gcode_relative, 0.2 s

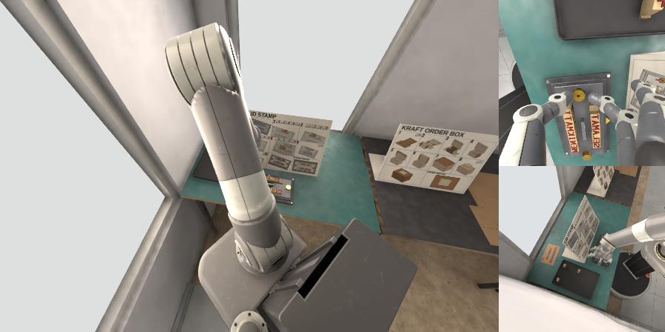R 360 -218 63, 1 0 -100, 46 -89 0, 26, tips 0 -27 176, 30 95 176, 0 22 178, -30 99 175. Base. Head -42 54. Camera -6 108 829, 43 -40 -81, -68 -74 0

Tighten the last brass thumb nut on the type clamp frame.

G91 G1 X8.5 Y-5.0 Z5.2 A-0.1 B-0.2 C18.8 S32.1
M100 (index) 0.0 16.4 -9.2
M100 (middle) 0.0 2.8 0.0
M100 (ring) 0.0 14.4 -8.1
